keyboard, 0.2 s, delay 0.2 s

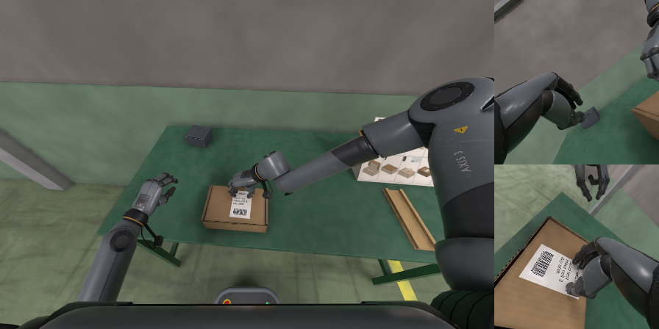R -21 571 343, 0 100 1, -97 0 25, 40, tips 16 19 124, 26 75 125, 6 75 124, -13 40 67. L -267 494 333, 19 61 77, -16 79 -59, 13, tips 17 -32 123, 25 -61 124, 6 -62 124, -13 -40 67. Base. Head 0 49. Camera 667, 0 75 66, 100 0 0

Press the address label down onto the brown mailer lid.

R> d1 r12 z37 thumb -1 -10 0 index 2 11 0 middle 0 10 -1 L> z36 thumb 0 12 0 index 1 -11 0 middle 0 -11 0
